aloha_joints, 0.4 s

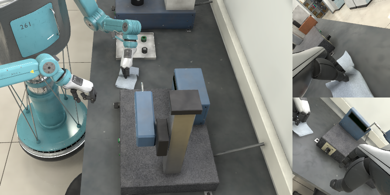R joints 87 37 -92 108 57 -54 40, 506 -68 128, 0 0 -100, 77 64 0, 23, tips 15 20 124, 15 73 125, 6 44 74. L joints 15 16 0 109 44 -88 -42, 445 217 17, 0 1 -100, -61 80 1, 0, tips 15 -40 126, 16 -55 127, 6 -45 63. Torso joints 304. Camera 1160 -496 1035, -41 50 -76, 75 66 3
[0.255, 0.280, 0.005, 1.894, 0.760, -1.543, -0.733, 0.00, 0.015, -0.040, 0.126, 0.016, -0.055, 0.127, 0.006, -0.045, 0.063, 1.521, 0.646, -1.613, 1.877, 0.990, -0.937, 0.696, 0.24, 0.015, 0.020, 0.124, 0.015, 0.073, 0.125, 0.006, 0.044, 0.074, 0.304]

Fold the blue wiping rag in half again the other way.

[0.266, 0.286, 0.005, 1.913, 0.766, -1.569, -0.712, 0.00, 0.016, -0.055, 0.122, 0.018, -0.043, 0.123, 0.006, -0.045, 0.063, 1.522, 0.647, -1.613, 1.879, 0.990, -0.938, 0.697, 0.24, 0.015, 0.020, 0.124, 0.015, 0.073, 0.125, 0.006, 0.044, 0.074, 0.304]
